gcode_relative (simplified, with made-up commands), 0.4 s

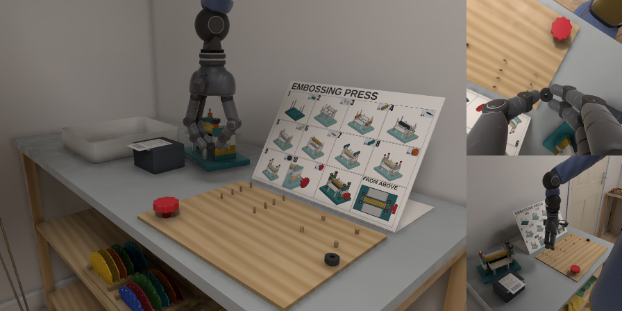R 620 -228 146, -1 0 -100, -48 88 0, 15, tips 0 -19 176, 15 20 178, -15 17 178. Base. Camera 107 -975 389, 58 76 -29, 79 -61 0

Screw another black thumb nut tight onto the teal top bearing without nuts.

G91 G1 X49.5 Y79.5 Z18.9 A0.0 B-0.3 C14.5 S0.6
